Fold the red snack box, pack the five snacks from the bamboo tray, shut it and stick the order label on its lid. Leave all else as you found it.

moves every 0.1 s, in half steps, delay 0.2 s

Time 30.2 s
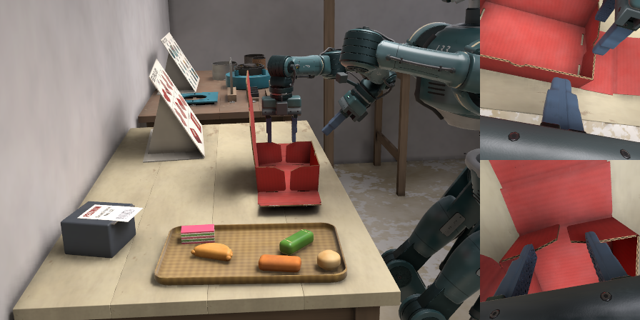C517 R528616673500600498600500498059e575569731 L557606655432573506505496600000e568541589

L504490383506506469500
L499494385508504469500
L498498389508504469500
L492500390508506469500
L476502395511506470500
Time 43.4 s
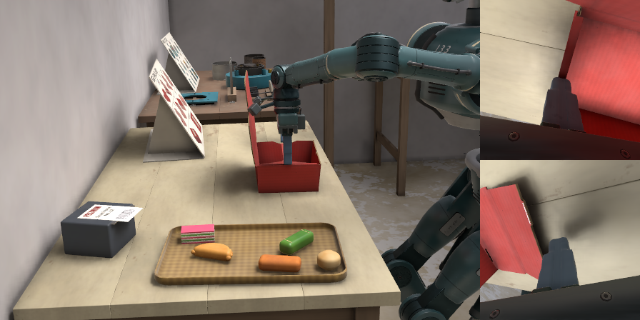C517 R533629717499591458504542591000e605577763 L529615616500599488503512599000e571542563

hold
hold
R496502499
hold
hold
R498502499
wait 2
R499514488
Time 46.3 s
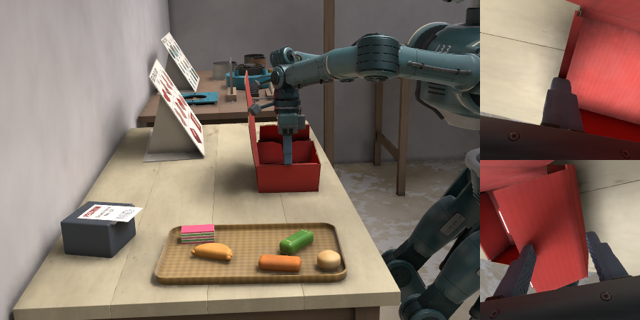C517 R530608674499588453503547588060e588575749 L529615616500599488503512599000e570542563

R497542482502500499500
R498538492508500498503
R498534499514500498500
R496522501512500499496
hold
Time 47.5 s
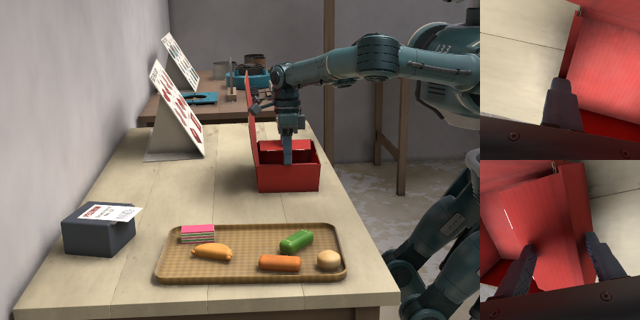C517 R530619667499591460503540591059e583578742 L529615616500599488503512599000e570542563

R501524510545500497490
R500532508539500498496
R496536509529500499500
R497532511514500498500
R498522509506500498463
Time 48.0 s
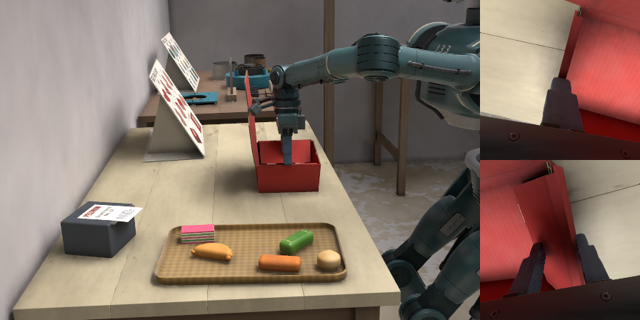C517 R530624669501600494504506600037e576573732 L529615616500599488503512599000e570542563

R501512504
R500506500500500500500
hold
R499506496
R498506494492500500500
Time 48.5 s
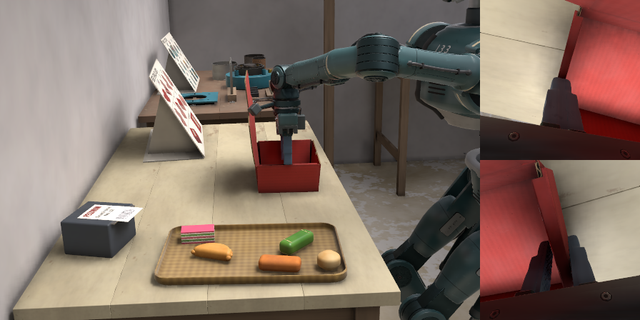C517 R530628671501600500504500600016e576574731 L529615616500599488503512599000e570542563

R499504496482500501500
R499504498482500501500
R500504500
R500506500496500499500
R501506502506500498500
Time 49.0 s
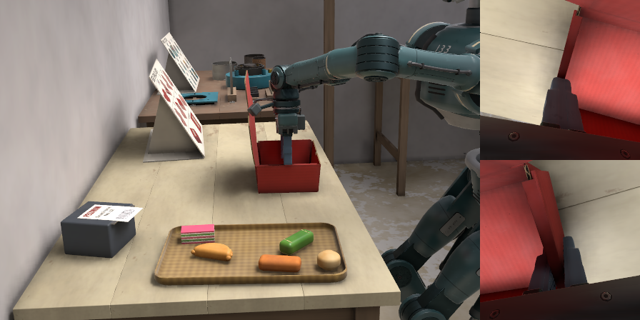C517 R530628672501600497504503600010e577574733 L529615615500599488503512599000e570542563

R500506500504500499500
hold
hold
R501510502500500500507
R502514501
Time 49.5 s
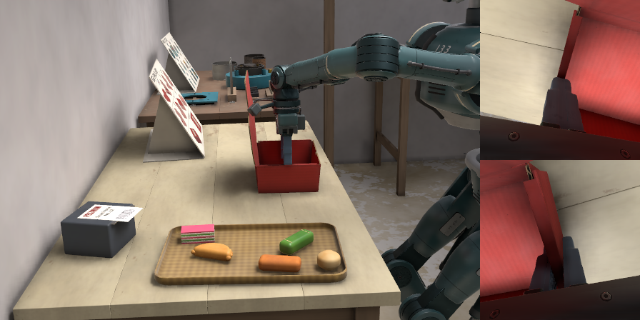C517 R530628672501600501504499600009e576574731 L529615615500599488503512599000e570542563

R502520501
R502524501499500498500
R502530499
R502534499
R502526499499500498507
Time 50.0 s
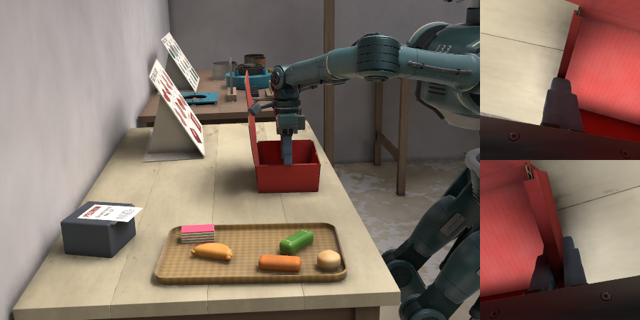C517 R530628672500600501504499600009e576574732 L529615615500599488503512599000e570542563

R502512499499500498515
hold
hold
R498500501
R498494501
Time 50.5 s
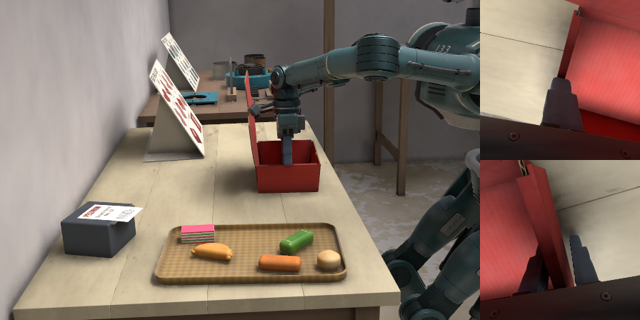C517 R531631672501600501504499600024e576575732 L529615615500599488503512599000e571542563

R497464503
R495430503
R496414499506500498500
R498418494512500499500
R500448494516500498500
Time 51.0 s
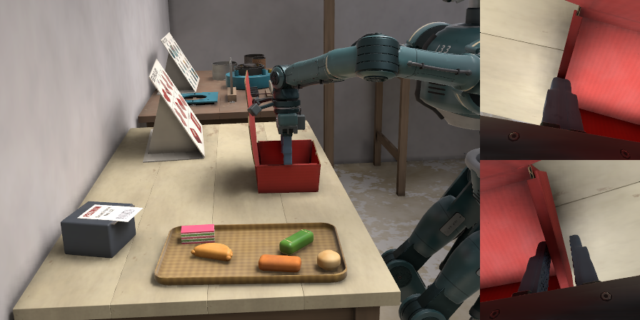C517 R530620673501600501504499600024e576572732 L529615615500599488503512599000e570542563

R499476496518500497500
R498496499512500499500
hold
hold
R498504501500500500497
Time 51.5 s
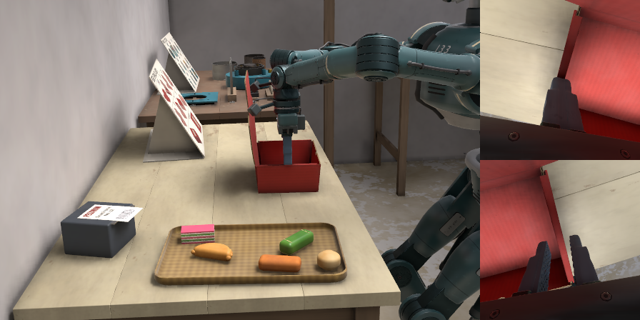C517 R530611672502599513504487599024e572564726 L529615615500599488503512599000e570542563

hold
R498504501499500498497
hold
R498502499500500500497
hold
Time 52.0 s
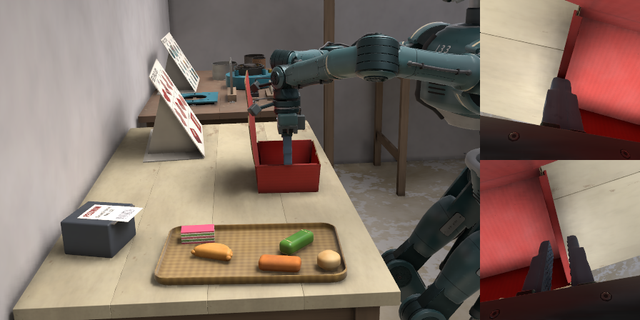C517 R530611672502599513504487599019e572564726 L529615616500599488503512599000e570542563

R498502499500500500497
hold
R498502501500500500497
hold
R498502501500500500497
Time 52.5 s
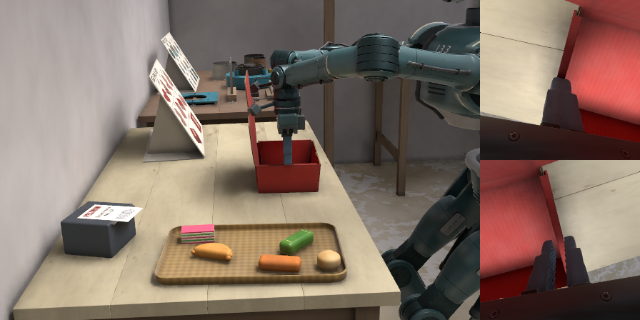C517 R530611672502599513504487599010e572564726 L529615616500599488503512599000e570542563

hold
R498502501499500498497
hold
hold
R498512501
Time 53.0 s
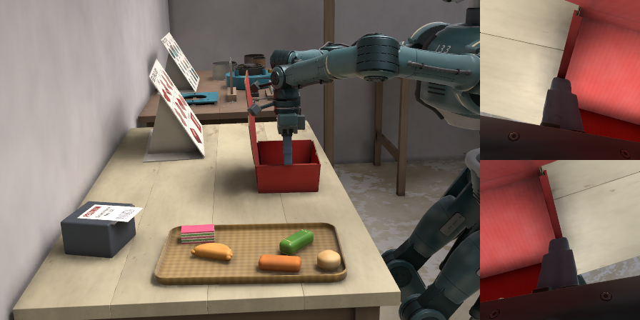C517 R530611672502599513504487599000e572564727 L529615616500599488503512599000e570542563

R498524501
R498530501
R498526501
R498518501
hold
